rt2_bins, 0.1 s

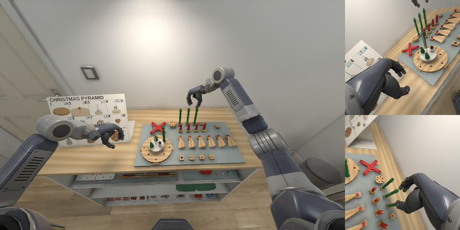R 657 -118 214, 0 0 -100, 74 67 0, 32, tips 15 23 124, 23 70 126, 6 71 126, -10 40 66, -21 39 60. L 434 267 162, -5 -13 -99, -94 35 0, 36, tips 15 -21 124, 24 -72 125, 6 -73 125, -10 -40 66, -21 -39 60. Base. Camera 118 2 619, 74 0 -67, 1 -100 0

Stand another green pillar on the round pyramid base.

0 133 120 127 128 129 126 170 128 128 128 128 128 128 128 128 128 128 128 128 128 128 128 128 128 128 128 128 128 159 128 128 128 128 128 128 128 128 128 128 128 128 128 128 128 128 128 128
